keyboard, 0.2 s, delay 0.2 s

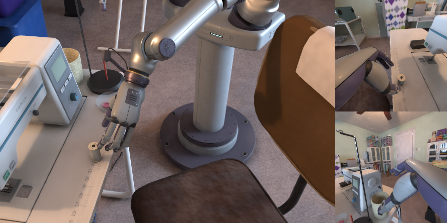R -279 519 1082, -20 61 -76, -88 -45 -12, 106, tips 16 -12 136, 28 115 137, 6 116 138, -18 116 134. L -169 656 609, -52 85 -6, -11 0 99, 62, tips 17 -12 137, 26 -91 138, 5 -91 138, -15 -92 134. Camera 753, -1 69 72, 100 1 0

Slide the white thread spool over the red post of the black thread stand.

L> f1 x1
